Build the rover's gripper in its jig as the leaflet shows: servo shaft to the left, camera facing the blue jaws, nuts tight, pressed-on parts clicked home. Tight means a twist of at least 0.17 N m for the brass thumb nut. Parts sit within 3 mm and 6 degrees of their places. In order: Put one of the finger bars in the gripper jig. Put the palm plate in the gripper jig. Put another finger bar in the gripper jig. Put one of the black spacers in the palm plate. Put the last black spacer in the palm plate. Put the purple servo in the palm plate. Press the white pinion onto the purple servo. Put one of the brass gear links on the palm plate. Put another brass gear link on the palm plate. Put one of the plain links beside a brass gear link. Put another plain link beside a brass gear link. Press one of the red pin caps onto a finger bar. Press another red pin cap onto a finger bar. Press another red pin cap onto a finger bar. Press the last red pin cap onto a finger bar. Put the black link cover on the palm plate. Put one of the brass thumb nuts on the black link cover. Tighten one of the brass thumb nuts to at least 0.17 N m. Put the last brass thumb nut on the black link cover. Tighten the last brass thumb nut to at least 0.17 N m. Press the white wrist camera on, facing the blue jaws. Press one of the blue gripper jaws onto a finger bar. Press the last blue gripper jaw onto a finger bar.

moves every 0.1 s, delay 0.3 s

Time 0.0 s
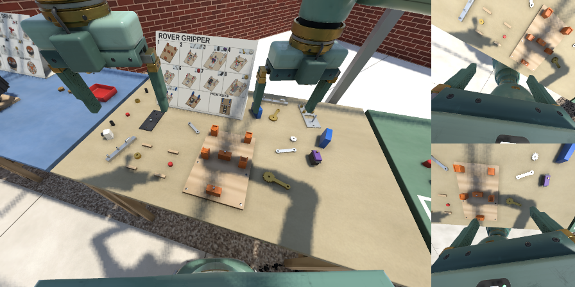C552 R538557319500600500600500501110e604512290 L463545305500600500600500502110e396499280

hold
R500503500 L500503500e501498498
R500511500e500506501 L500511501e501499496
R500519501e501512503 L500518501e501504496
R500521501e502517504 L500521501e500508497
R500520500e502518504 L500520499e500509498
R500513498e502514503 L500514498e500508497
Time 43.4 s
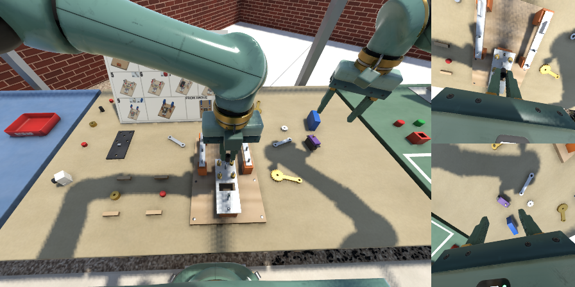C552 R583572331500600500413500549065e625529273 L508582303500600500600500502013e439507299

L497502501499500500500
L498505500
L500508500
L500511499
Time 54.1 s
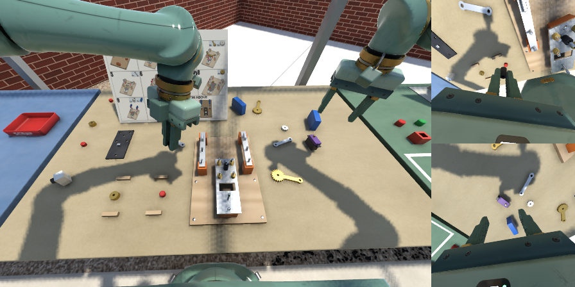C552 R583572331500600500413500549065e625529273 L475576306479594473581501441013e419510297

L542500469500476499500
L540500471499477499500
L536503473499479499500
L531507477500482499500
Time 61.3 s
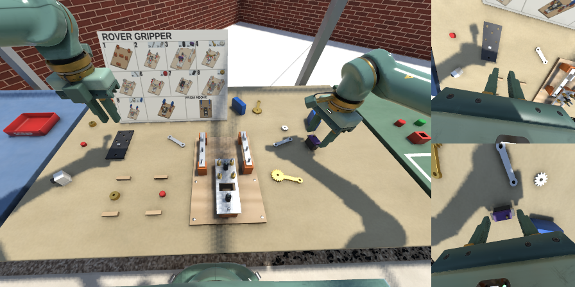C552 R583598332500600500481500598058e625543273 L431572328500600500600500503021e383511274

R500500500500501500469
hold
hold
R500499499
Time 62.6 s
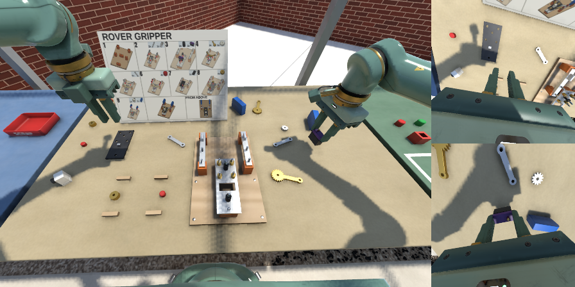C552 R583592332500600500481500598039e625541273 L431572328500600500600500503021e383511274

R496484498500498500500
R489468495500494500500
R476467489500488500500
R465475483500483500500
R459485480500479500500
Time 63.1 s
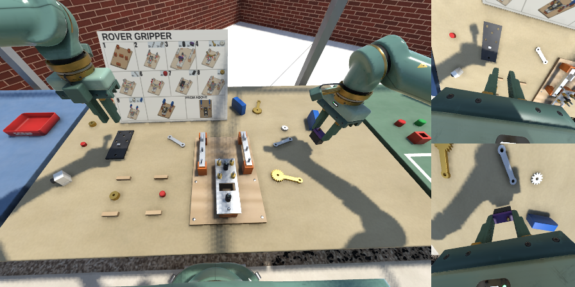C552 R583589331500600500480500598039e625540273 L431572328500600500600500503021e383511274

R458493480499478500500
R458498480499478500500
R458500480500479501500e483496517
R458500480500479501500
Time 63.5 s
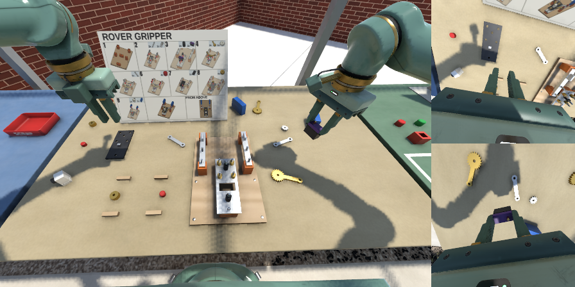C552 R569578325500600501458500591039e622535277 L431572328500600500600500503021e383511274

R458499480500478501500
R458499480500478501500
R458499480500479500500
R458499479500479500500
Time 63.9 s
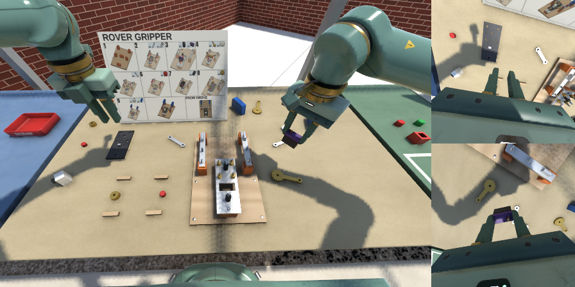C552 R551578317501600500431500572039e615534285 L431573328500600500600500503021e383512274

R458499478500479501500
R459499478500478501500
R460499476499478500500
R466500476499481500500
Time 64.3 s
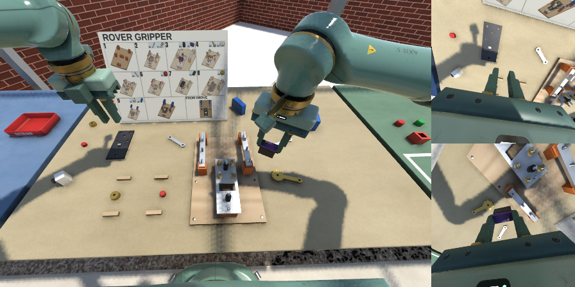C552 R532578308501600501411501546039e602533295 L431573328500600500600500503021e383512274

R472502476500484501500
R478509478500486501500
R482515481500488501500
R490518489500493501500
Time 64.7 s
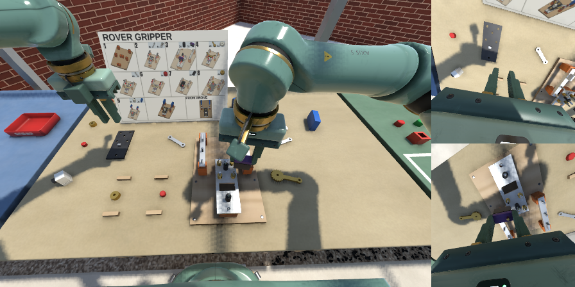C552 R516578298501600500401501515039e587532302 L431573328500600500600500503021e383512274

R497518496
R500511499500500500500
hold
hold
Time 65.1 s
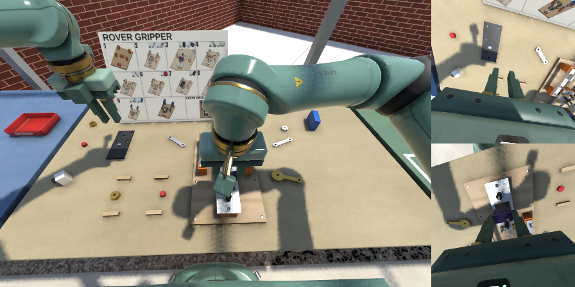C552 R508584291500600501400500498039e579535305 L431573328500600500600500503021e383512274

R500499500
hold
hold
R501500499
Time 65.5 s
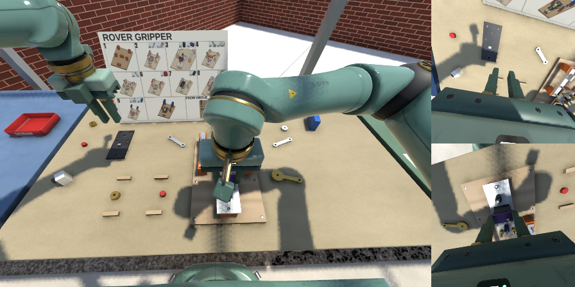C552 R508587291500600500400500498039e578537305 L431573328500600500600500503021e383512274

R502502498
R502505497
R502508498
R501511499
R501513498
R501512498
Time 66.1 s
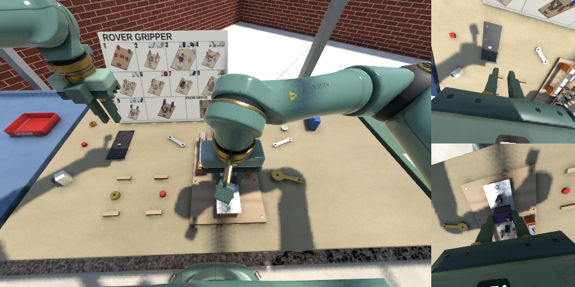C552 R508588290500600500400500498039e579538305 L431573328500600500600500503021e383512274

R501510499
R501507499
hold
hold
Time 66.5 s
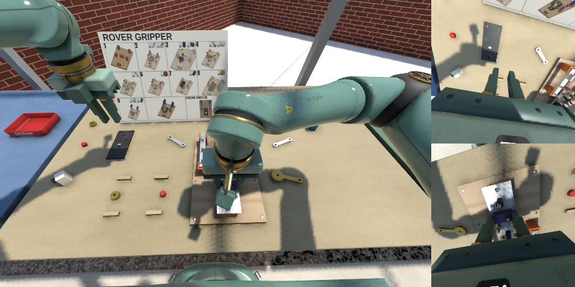C552 R508594290500600501400500498039e579541304 L431573328500600500600500503021e383512274

R501502499500500500515
R501502499500500500508
hold
R500500500
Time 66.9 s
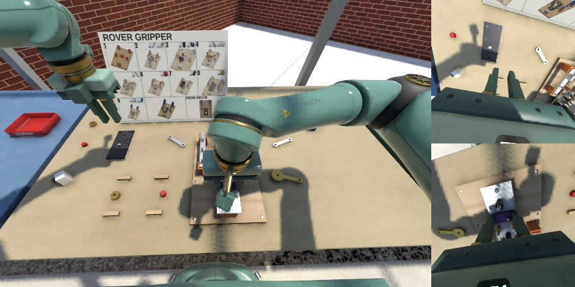C552 R508595290500600501400500498039e579542304 L431573328500600500600500503021e383512274

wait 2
R500483499
R501467501500499500500
R511469511500491500500
R522481524500482500503
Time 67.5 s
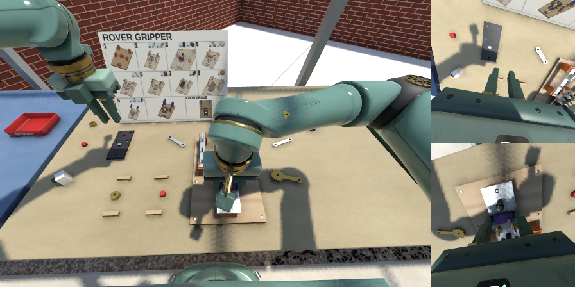C552 R509595290500600500400500498047e579542304 L431573328500600500600500503021e383512274

R529491531500477500500
R531497533500474500494
R530499533500474499500
R529499533500474499497
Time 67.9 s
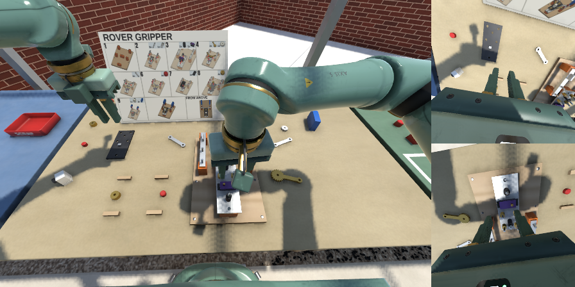C552 R513584295500600501401500485050e585533303 L431573328500600500600500503021e383512274

R531499534501474500500
R532499534501474500500
R533499534500473500500
R531499533500473500500
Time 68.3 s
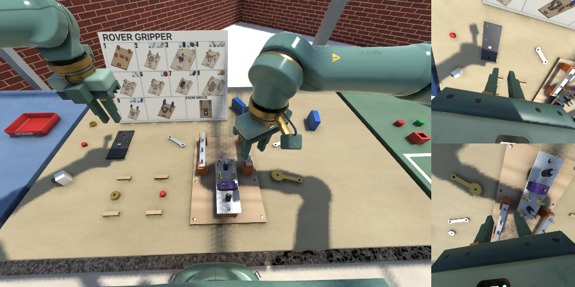C552 R527583310500600500415500448043e598529297 L431573328500600500600500503021e383512274

R531500533501474499500
R531500533501474499503
R531500534500474500500
R530501534500474500495
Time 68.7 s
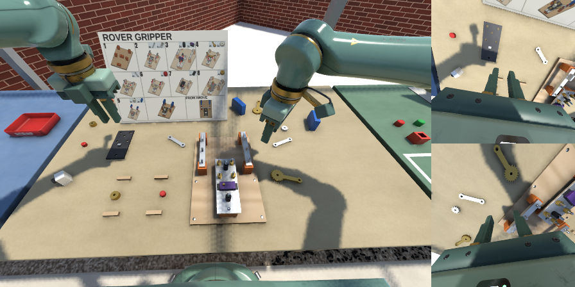C552 R542583326499600500446499416043e606525291 L431573328500600500600500503021e383512274

R531505533501473500500
R531512531501474499500
R526524525501479499500
R518534519501485500500
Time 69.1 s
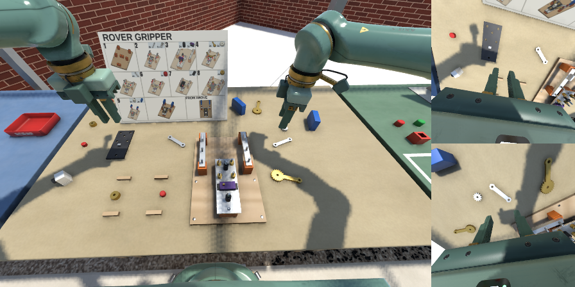C552 R554584339499600499477499403045e607524290 L431573328500600500600500503021e383512274

R510533510501491500500
R504525503
R500514500
hold
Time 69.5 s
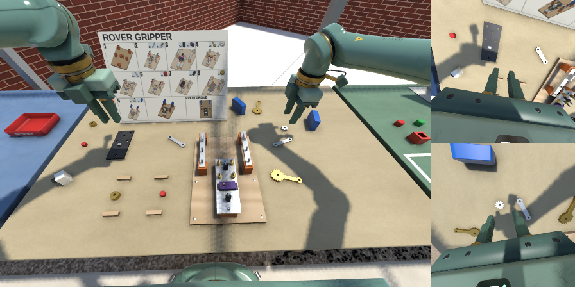C552 R566593351499600499509500400039e606528292 L431573328500600500600500503021e383512274

hold
hold
R500507499500499500500
R499514499
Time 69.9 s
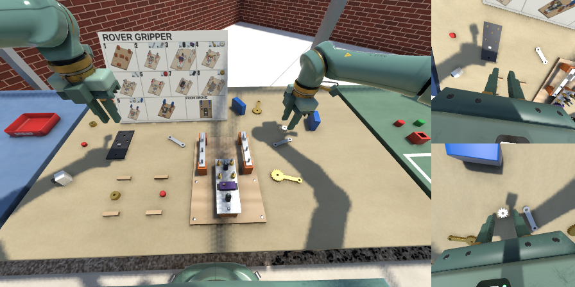C552 R567600352500600500512500401039e606532292 L431573328500600500600500503021e383512274

R499515500
R499511501500499500500
R499506500
hold
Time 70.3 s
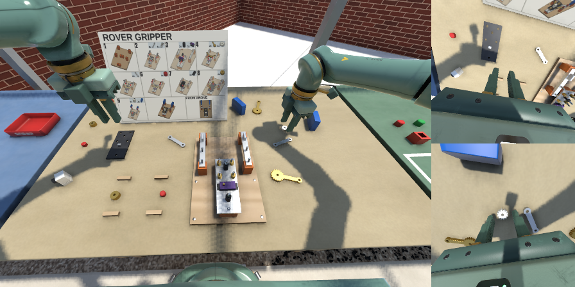C552 R567604352500600500513500401039e606534292 L431573328500600500600500503021e383512274

hold
R500499499500500500470
hold
hold
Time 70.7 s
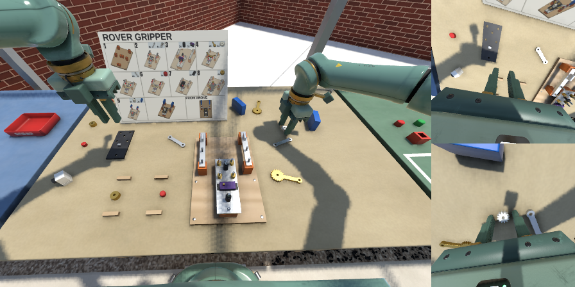C552 R566607352500600500514500401039e605535293 L431573328500600500600500503021e383512274

hold
R500498500
R500491500
R500484500
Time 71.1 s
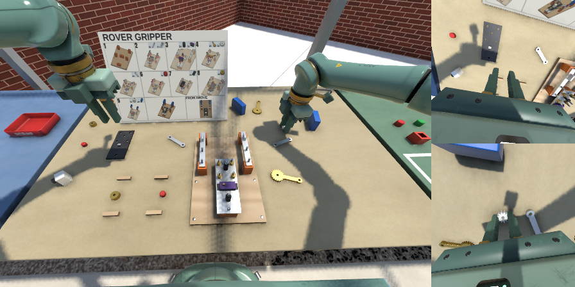C552 R566607352500600500514500401020e605535293 L431573328500600500600500503021e383512274

R500483499
R500486499
R500492499
hold
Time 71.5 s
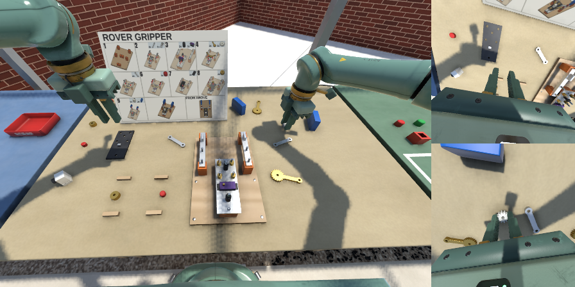C552 R566602352500600500514500401020e605534293 L431573328500600500600500503021e383512274

R500499500
hold
R499497499
R498484497500499500500
R495469494500496500500
R486464485500490500500
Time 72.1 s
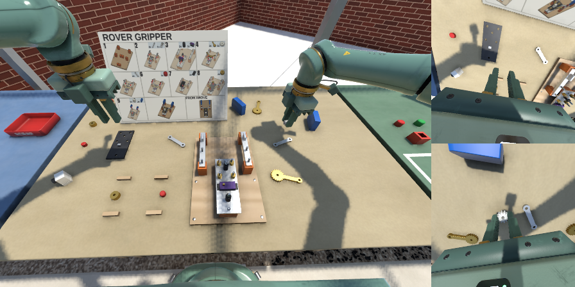C552 R566600352500600500514500401020e605532293 L431573328500600500600500503021e383512274

R476469475500484500500
R471479469499480500500
R469490467499478500500
R468496467499478500500
